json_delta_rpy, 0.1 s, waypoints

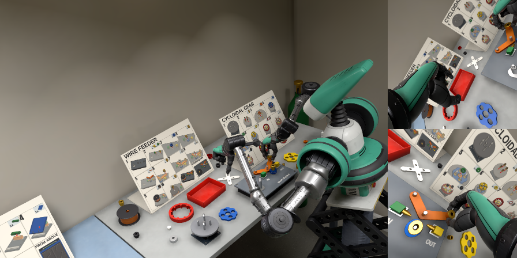R 408 -16 76, -1 2 -100, 99 -14 -1, 17, tips 14 30 124, 24 62 125, 6 63 125, -10 41 61, -21 40 55. L 454 305 206, 17 5 -98, -76 64 -10, 33, tips 15 -14 124, 15 -79 126, 7 -44 74, -10 -41 66, -21 -39 59. Base. Camera -353 1464 1169, 56 -68 -48, -81 -58 -12

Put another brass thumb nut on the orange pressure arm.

{"right": {"position": {"x": -0.1, "y": 0.8, "z": 1.3}, "rotation": {"roll": -1.2, "pitch": -0.4, "yaw": -30.5}, "grip": 0.03, "thumb": {"thumb_x": 1.0, "thumb_y": 3.0, "thumb_z": -0.5}, "index": {"index_x": -0.5, "index_y": -1.0, "index_z": 0.0}, "middle": {"middle_x": 0.0, "middle_y": -1.4, "middle_z": -1.0}, "ring": {"ring_x": -0.1, "ring_y": 0.3, "ring_z": 0.5}, "little": {"little_x": 0.6, "little_y": 0.3, "little_z": 0.0}}, "left": {"position": {"x": -0.5, "y": 0.1, "z": 0.4}, "rotation": {"roll": -0.3, "pitch": 0.3, "yaw": 0.2}, "thumb": {"thumb_x": 0.1, "thumb_y": 0.3, "thumb_z": 0.8}, "index": {"index_x": 0.0, "index_y": -0.2, "index_z": 0.0}, "middle": {"middle_x": 0.0, "middle_y": -0.7, "middle_z": -0.7}, "ring": {"ring_x": -0.1, "ring_y": -0.1, "ring_z": 0.1}, "little": {"little_x": -0.2, "little_y": -0.4, "little_z": -0.8}}, "base": {"forward": -0.1, "left": -0.3, "turn_left": 0.0}}
